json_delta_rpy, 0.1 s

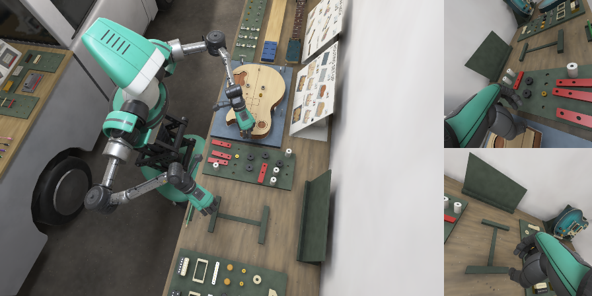R 453 -416 207, -1 1 -100, 91 -42 -1, 28, tips 15 25 124, 21 68 125, 4 69 125, -12 69 122, -27 71 109. L 520 -30 112, -1 1 -100, -66 75 1, 29, tips 15 -25 124, 24 -69 126, 6 -69 125, -10 -40 66, -22 -39 60. Base. Camera 656 -664 1303, -16 40 -90, 97 22 -8

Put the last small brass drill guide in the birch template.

{"left": {"position": {"x": -3.0, "y": -21.0, "z": -2.6}, "rotation": {"roll": 0.0, "pitch": -0.2, "yaw": -0.1}}}
